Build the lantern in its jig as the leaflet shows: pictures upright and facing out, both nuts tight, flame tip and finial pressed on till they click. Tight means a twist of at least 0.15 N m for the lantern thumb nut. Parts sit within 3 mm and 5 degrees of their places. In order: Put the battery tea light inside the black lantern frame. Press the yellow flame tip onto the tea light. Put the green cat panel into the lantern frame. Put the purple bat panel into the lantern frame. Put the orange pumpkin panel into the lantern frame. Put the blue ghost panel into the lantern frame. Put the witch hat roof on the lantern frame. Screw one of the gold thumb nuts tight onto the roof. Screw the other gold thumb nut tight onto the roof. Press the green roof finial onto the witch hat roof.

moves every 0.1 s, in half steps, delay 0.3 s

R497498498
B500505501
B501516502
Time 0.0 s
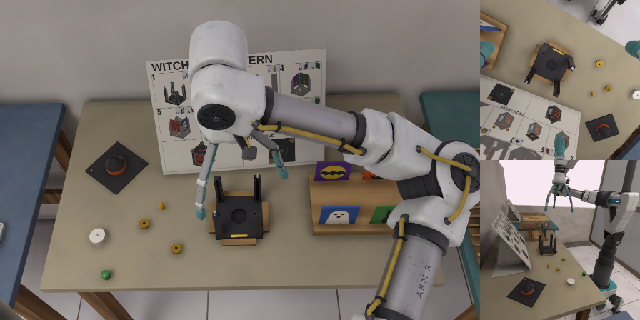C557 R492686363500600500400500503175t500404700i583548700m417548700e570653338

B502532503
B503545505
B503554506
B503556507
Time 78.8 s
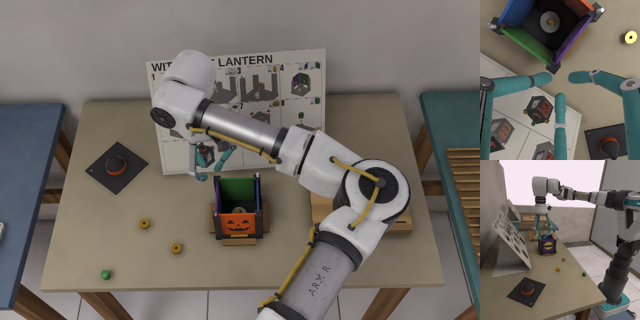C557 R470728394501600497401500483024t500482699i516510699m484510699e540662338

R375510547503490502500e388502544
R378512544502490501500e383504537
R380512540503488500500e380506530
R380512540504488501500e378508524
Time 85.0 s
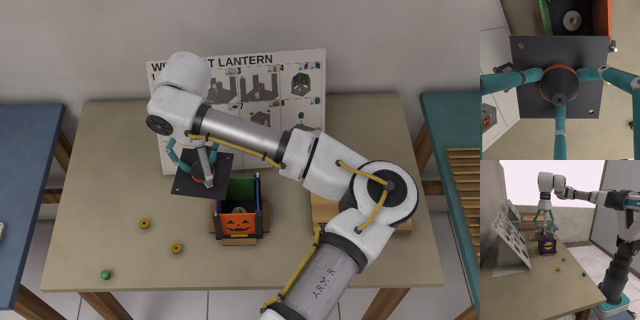C557 R479720385499600501441500419045t500470698i525515698m475515698e553660328

R517528488
R501520496
hold
hold
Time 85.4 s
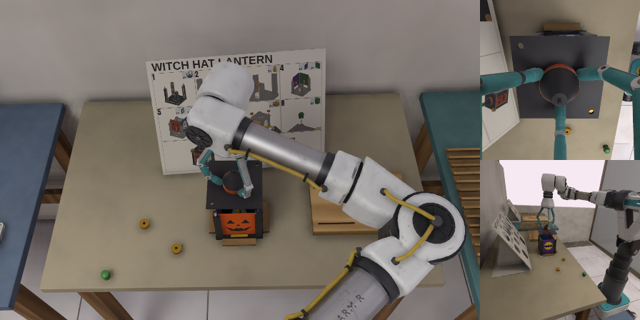C557 R492722379499600500450500413045t500470698i525515698m475515698e561662320

hold
hold
R497506498500498500500
R497516498497496500500
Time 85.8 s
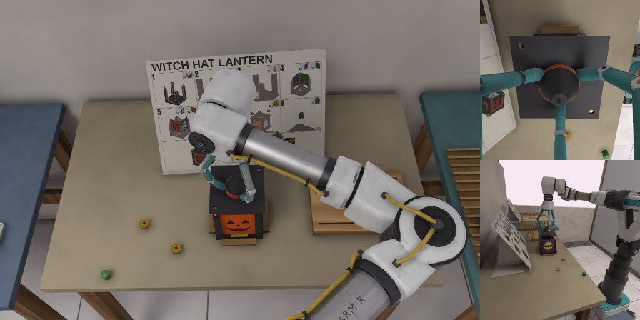C557 R492724379500600500450500413045t500470698i525515698m475515698e561662320

hold
R497506498
hold
hold
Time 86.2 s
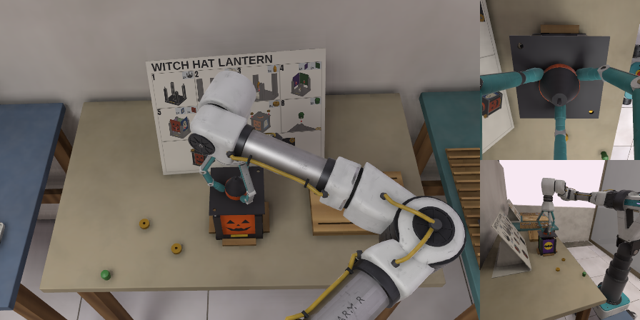C557 R492726379499600499452499412045t500470698i525515698m475515698e561663320

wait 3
R498496499503500500500
R497498498
R497500498
R497502498
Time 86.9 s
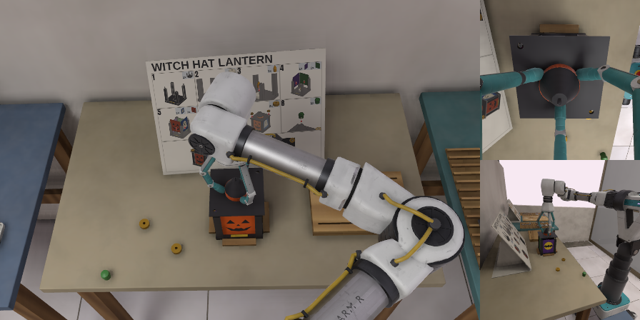C557 R492727379499600499452499412045t500470698i525515698m475515698e561663320

R497504498
R496506499
R496506499t500520495i475483491m526483491
R496506499
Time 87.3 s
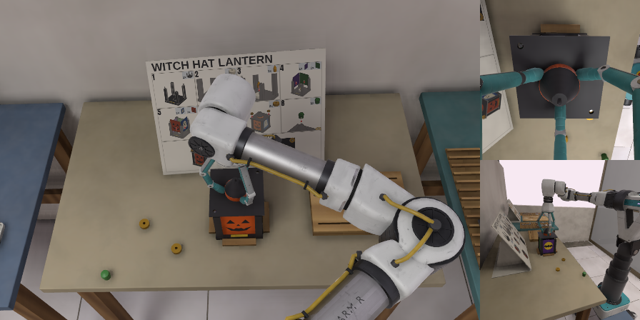C557 R492727379499600500452500412045t500470698i525515698m475515698e561664320

R497506498
R497508498
R498508496
R498506496
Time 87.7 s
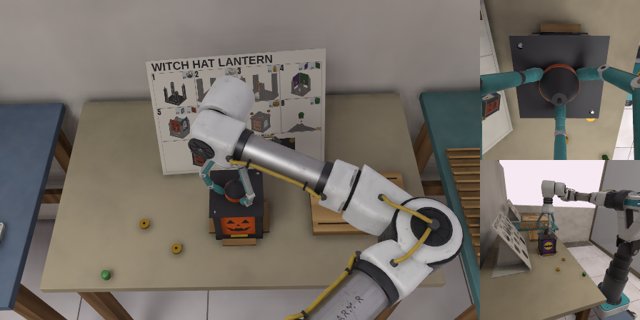C557 R491729379499600500452500412045t500470698i525514698m475515698e561664320

R500504497
hold
hold
hold
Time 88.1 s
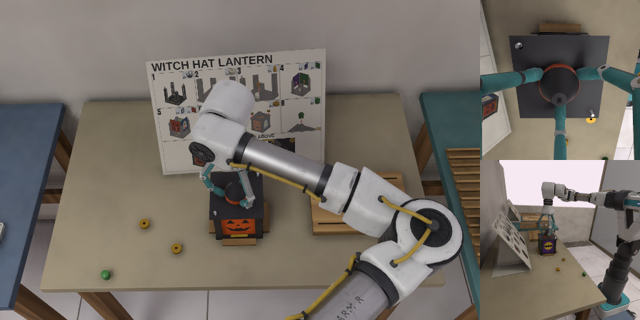C557 R491731378499600500452500412045t500470698i525514698m475515698e561665320

Rt500510498i487492496m513491496
Rt500501500i500500501m500500501
Rt500499500i501500500m499500500
Rt500499500i501501500m499501500
Rt500498500i501501500m499501500
Rt500498500i502501500m498501500
Rt500494500i505503500m494503500
Ri505503500
R497496498t500497501i504502501
Rt500499501m498501501
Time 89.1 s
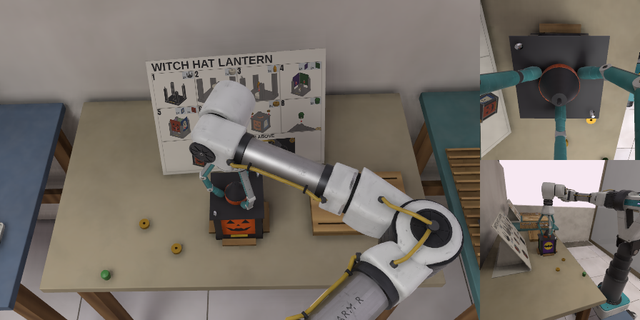C557 R492731378499600500452500412055t500465698i529517699m471517699e561665320

hold
Ri501500500
R498484499
R497462498
R494436495500496500500
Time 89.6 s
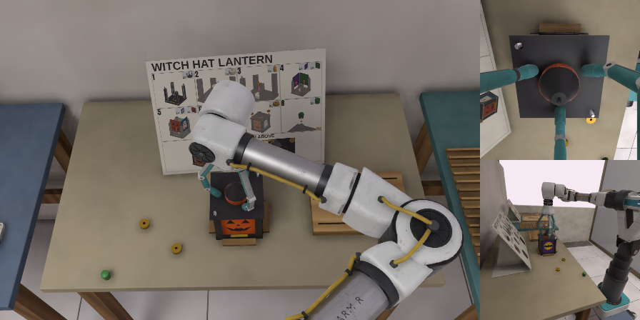C557 R491731378499600500452500412064t500462699i533519700m467520700e561665320

R484416491500488500500e494464505
R467422478500468500500e486464512
R439448462500440500500e480476520
R418488446498418499500e474494528
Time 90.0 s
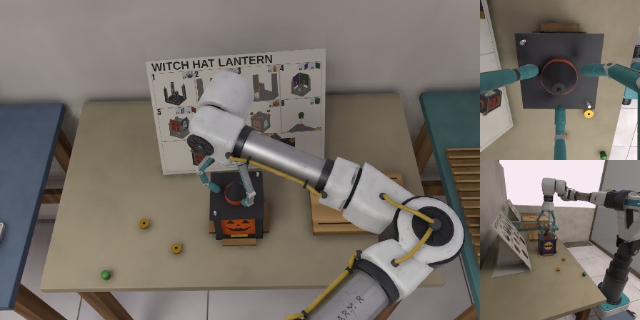C557 R491722378499600500454500411064t500462699i533519699m467520700e561662320

R409520442500408500500
R409540445500408500500
R408554449500410500500
R412566454500414500500
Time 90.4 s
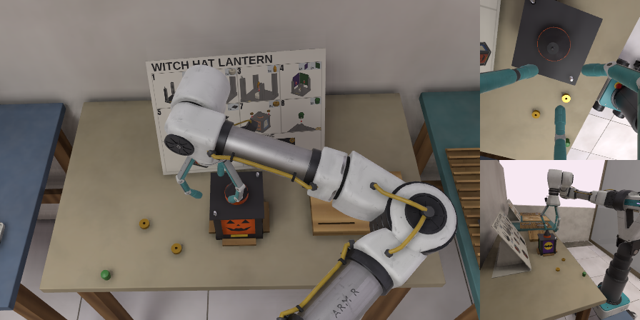C557 R478717370500600500497500400064t500462699i533519699m467520700e556659325

R415578460500420500500
R427588463500432500500e463548530
R441594471500446500500e469550522
R460588480502464501500e483548510
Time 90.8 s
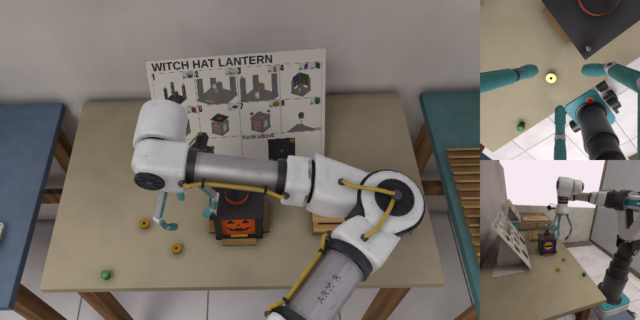C557 R462729362500600500550499414064t500462699i533519699m467520700e548665333

R478574489502480501500
R491550496
hold
R497506498
